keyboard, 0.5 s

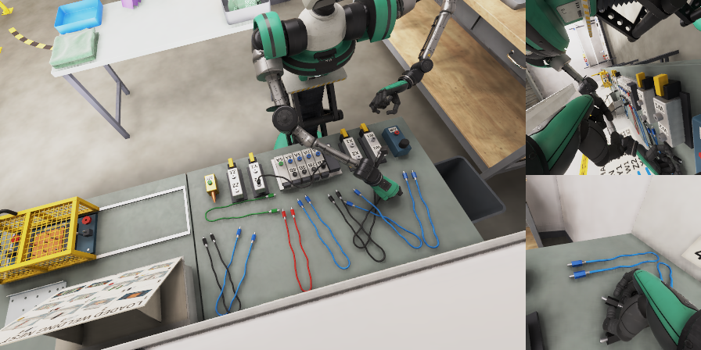R 419 987 420, 25 92 29, 76 0 -65, 11, tips 17 29 106, 17 65 107, 6 44 74, -10 40 66, -21 39 60. L 403 825 667, -21 42 -88, 97 0 -24, 12, tips 17 -28 106, 17 -66 108, 6 -44 74, -10 -40 66, -21 -39 59. Base. Camera 992, -8 89 45, 100 9 0

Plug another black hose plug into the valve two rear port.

R> d1 f9 s1
